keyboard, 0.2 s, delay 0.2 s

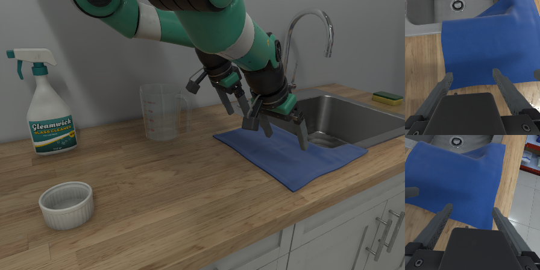R 193 279 594, 41 82 39, 70 0 -71, 80. L 106 281 740, 41 88 24, 50 0 -86, 80. Base. Camera 1284, 1 42 91, 100 -1 0

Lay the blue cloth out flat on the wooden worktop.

R> f18 L> f18
